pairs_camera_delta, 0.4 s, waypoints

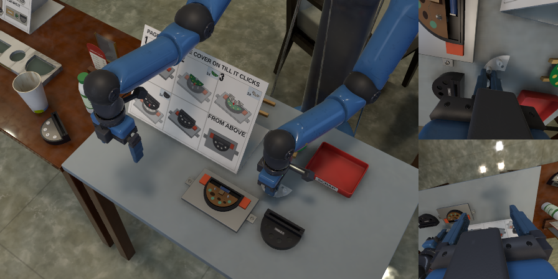R -217 17 1152, 3 56 83, -82 -46 34, 94. L 176 138 1305, 3 56 83, 57 -69 45, 11. Camera 1995, -3 -56 -83

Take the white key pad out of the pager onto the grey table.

R: position x=+0 y=+0 z=+0 | L: position x=+0 y=+3 z=+4 rotation rx=+0.0 ry=+0.0 rz=+0.0 grip=-3
